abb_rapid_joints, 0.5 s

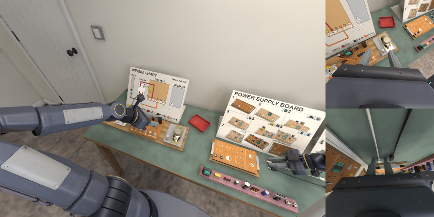R joints 38 65 -2 44 22 87 47, 531 -412 16, 1 71 -71, -100 2 0, 22. L joints 102 17 95 130 -6 18 -49, 421 226 219, 58 -40 -71, -57 -82 -1, 50. Torso joints 480. Base. Camera 47 28 735, 65 25 -72, 36 -93 0
T_ROB_R: MoveAbsJ [38.3,65.4,-2.2,44.3,21.6,86.6,46.9], vmax, fine, tool0;
T_ROB_R: g_MoveTo 22.4;
T_ROB_L: MoveAbsJ [102.1,16.9,94.8,129.6,-6.4,17.9,-48.6], vmax, fine, tool0;
T_ROB_L: g_MoveTo 50.4;
Set_torso [479.8];
Set_base [0.0,0.0,0.0];

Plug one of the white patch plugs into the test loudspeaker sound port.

T_ROB_R: MoveAbsJ [37.8,63.5,-2.3,44.9,21.4,87.6,47.5], vmax, fine, tool0;
T_ROB_R: g_MoveTo 0.1;
T_ROB_L: MoveAbsJ [102.2,16.9,94.9,129.6,-6.4,17.9,-48.6], vmax, fine, tool0;
